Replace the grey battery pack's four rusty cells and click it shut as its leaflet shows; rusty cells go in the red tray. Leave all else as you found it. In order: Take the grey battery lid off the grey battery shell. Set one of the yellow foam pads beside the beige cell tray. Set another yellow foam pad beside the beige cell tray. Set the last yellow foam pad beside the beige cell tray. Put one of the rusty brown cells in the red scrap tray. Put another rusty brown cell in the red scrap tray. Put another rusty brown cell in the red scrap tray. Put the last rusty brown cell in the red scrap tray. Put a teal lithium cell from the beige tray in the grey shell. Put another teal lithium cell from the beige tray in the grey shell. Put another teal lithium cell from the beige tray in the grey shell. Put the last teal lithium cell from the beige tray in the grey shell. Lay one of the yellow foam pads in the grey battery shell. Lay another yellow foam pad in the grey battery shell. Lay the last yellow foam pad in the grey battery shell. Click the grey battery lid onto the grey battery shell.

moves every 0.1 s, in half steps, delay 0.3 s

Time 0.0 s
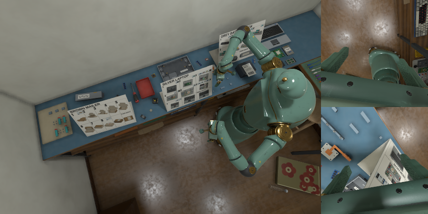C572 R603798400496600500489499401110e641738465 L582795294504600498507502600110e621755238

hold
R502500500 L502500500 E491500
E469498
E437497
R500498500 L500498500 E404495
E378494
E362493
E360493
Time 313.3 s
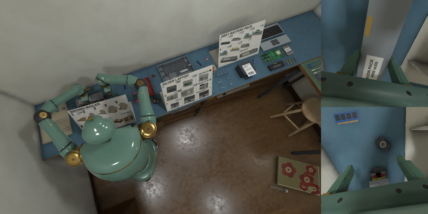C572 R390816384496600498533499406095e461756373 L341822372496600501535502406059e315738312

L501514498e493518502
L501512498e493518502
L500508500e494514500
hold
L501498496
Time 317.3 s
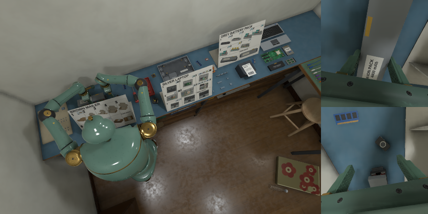C572 R391816384496600498533499406095e461757374 L341827374499600492535493406059e319740316

hold
hold
hold
L501502498
L501508498
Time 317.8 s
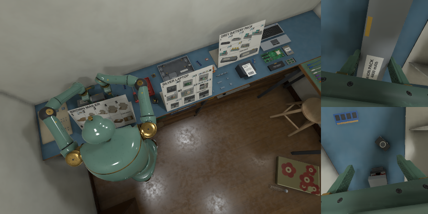C572 R390816384496600498533499406095e461756373 L341827374499600492535493406059e322738317

L499510497
L499508497e489516500
hold
hold
hold
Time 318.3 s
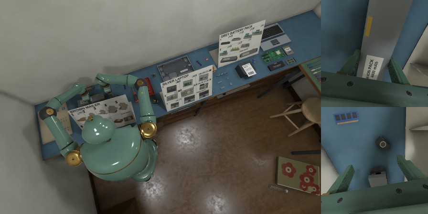C572 R390816384496600498533499406095e461756374 L341829373499600492535493406059e321740317

L503500497e491508496
Le489510496
L501500496
L502500494e491508496
L503500493e489510496
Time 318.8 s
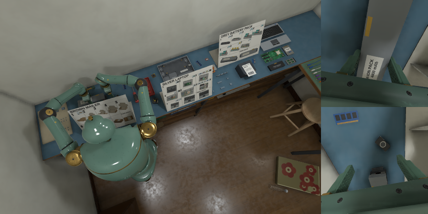C572 R390816384496600498533499406095e461757374 L341829373499600492535493406059e319741316

Le491508496
hold
hold
hold
L501498498
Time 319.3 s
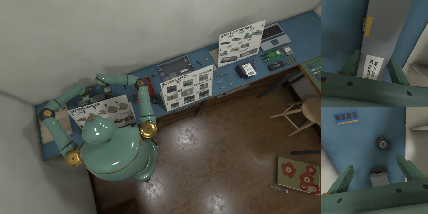C572 R390816384496600498533499406095e461757374 L342829372499600492535493406059e317743315

hold
hold
L500498500502500501500e493508497
L498498499504500501500e488510493
L499500497506500502500e490506494
